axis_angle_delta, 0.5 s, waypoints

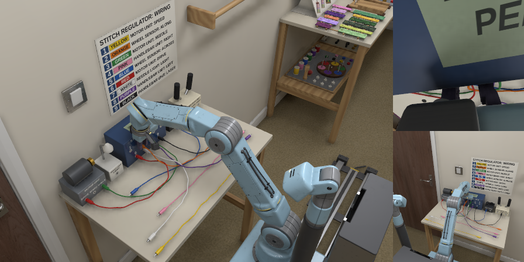R 653 62 932, 14 0 -99, 0 -100 0, 20. Base. Camera -134 749 1939, 44 -59 -67, -80 -59 -1

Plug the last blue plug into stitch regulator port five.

position: -1.9 0.9 4.4; rotation: 0.06 -0.08 1.00 5.6
base: 0.0 0.0 0.0
